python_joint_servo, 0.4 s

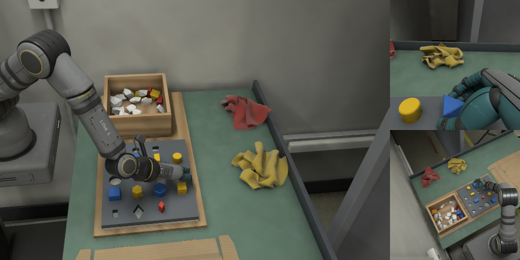R joints 25 41 -7 111 -70 -42 91, 531 -113 53, 28 60 -74, 91 -42 1, 30, tips 12 18 104, 18 60 106, 3 60 105. Torso joints 505. Base. Camera 421 -851 897, 15 72 -67, 99 -16 5
arm.servo_j([0.435, 0.713, -0.118, 1.946, -1.216, -0.739, 1.588])
arm.gripper.move(0.030)
arm.move_thumb(0.012, 0.018, 0.104)
arm.move_index(0.018, 0.060, 0.106)
arm.move_middle(0.003, 0.060, 0.105)
torso.move(0.505)
base.move(0.000, 0.000, 0.000)

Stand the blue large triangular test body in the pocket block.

arm.gripper.move(0.032)
arm.move_thumb(0.013, 0.016, 0.104)
arm.move_index(0.018, 0.062, 0.105)
arm.move_middle(0.003, 0.061, 0.105)
